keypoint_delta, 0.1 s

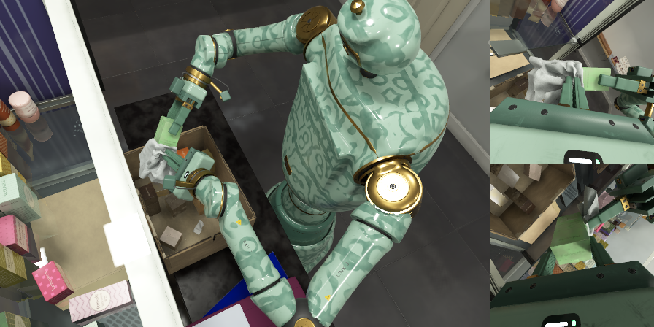R -104 743 527, -43 59 -68, 32 -61 -73, 60. L -101 761 448, -61 37 70, 44 -57 69, 3. Base. Camera 1171, 10 86 50, 99 -11 0

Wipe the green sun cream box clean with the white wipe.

R500500500504493491498505507 L500500501502498504498503498 B500500500
